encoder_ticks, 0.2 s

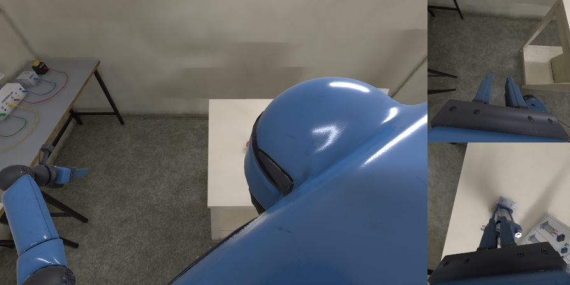R joints 94 33 74 0 -107 8, 39 -757 171, 0 0 -100, 98 -21 0, 12. L joints -10 40 60 26 -77 132, 722 9 207, 31 -48 -82, -84 -54 0, 30. Torso joints 842. Base. Head -48 52. Camera 81 -56 876, 41 -46 -79, -74 -67 0
3121,2421,2893,2046,833,2134,12,1936,2507,2733,2340,1175,3551,30,842,0,0,2048,1501,2640

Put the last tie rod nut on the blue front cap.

3118,2429,2877,2050,837,2439,0,1936,2507,2733,2339,1175,3552,30,842,0,0,2048,1502,2640
